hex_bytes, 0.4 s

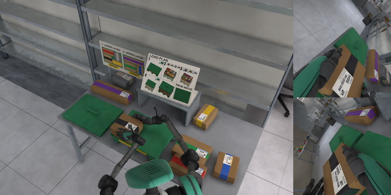R -127 1466 1231, -86 17 -49, -42 33 85, 30, tips 56 104 74, 27 143 97, 5 154 102, -17 145 97, -39 123 84. L -162 1458 1201, 11 31 95, 89 -45 4, 30, tips 56 -104 74, 28 -144 96, 5 -153 102, -16 -144 98, -38 -121 87. Base. Camera 1643, -2 70 72, 100 3 0

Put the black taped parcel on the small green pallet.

7F484D74473B7EC7E8E198008008008008008008008008008008008007FE7F58107FE7B079787E7E6802DED8008008007F780B80E7F680780D7F47F77F57EA7F27F7800800800
